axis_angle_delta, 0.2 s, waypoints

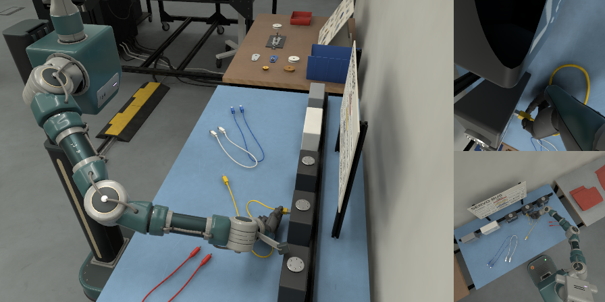R 673 -132 44, 31 95 -1, 1 -1 -100, 1, tips 15 35 124, 16 58 125, 7 45 63, -10 43 56, -22 41 51. Base. Camera 716 -843 845, -21 75 -63, 97 24 -3

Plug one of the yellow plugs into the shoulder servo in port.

position: 0.4 0.0 0.1; rotation: -0.14 -0.77 -0.62 0.1; gripper: 0.0; thumb: 0.0 1.0 -0.3; index: 0.2 -1.0 -0.4; middle: 0.0 0.0 0.0; ring: 0.0 0.0 0.0; little: 0.1 -0.1 0.1
